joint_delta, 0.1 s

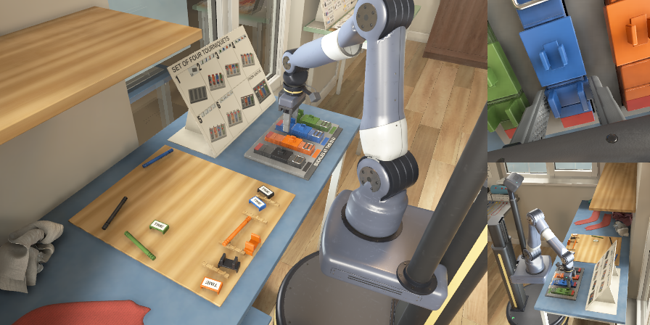R joints 38 24 98 0 58 -30, 370 -244 38, 1 0 -100, 15 99 0, 45. Torso joints 325. Base. Camera 138 769 698, 28 -73 -63, -93 -37 0

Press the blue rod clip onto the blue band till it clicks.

R500499499500503500490 B500500500
